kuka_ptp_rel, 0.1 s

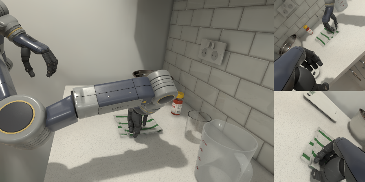R joints 90 62 -58 60 87 -97 -83, 363 -564 24, 1 1 -100, 69 72 2, 15, tips 15 29 124, 21 59 126, 4 60 126, -13 61 122, -28 64 110. L joints -33 53 -41 107 21 -103 30, 280 -208 166, 6 -10 -99, -54 83 -12, 43, tips 15 -18 124, 21 -75 125, 4 -76 125, -12 -76 121, -28 -78 109. Torso joints 607. Camera -99 -787 371, 84 41 -36, 48 -87 11

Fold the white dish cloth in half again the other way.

R: PTP_REL {A1 -0.14, A2 -0.06, A3 0.01, A4 0.15, A5 -0.05, A6 0.10, A7 0.23}
R: GRIP(4.7)
R: SET_thumb({thumb_x 0.0, thumb_y 1.2, thumb_z 0.0})
R: SET_index({index_x 0.0, index_y -2.0, index_z 0.1})
R: SET_middle({middle_x 0.0, middle_y -1.9, middle_z 0.0})
R: SET_ring({ring_x 0.0, ring_y -1.8, ring_z 0.0})
R: SET_little({little_x -0.7, little_y -2.1, little_z 0.0})
L: GRIP(42.7)
